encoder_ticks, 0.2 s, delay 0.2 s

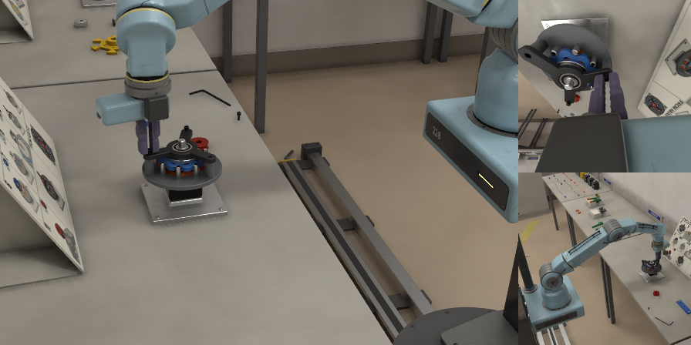R joints 6 59 20 60 -40 76 -109, 729 35 117, 0 0 -100, 98 18 0, 7. Torso joints 529. Base. Camera 921 1213 743, -26 -83 -49, -96 29 2
2112,2721,2271,2725,1598,2907,811,7,529,0,0,2048

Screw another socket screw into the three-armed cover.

2073,2715,2192,2721,1670,2900,1166,4,529,0,0,2048
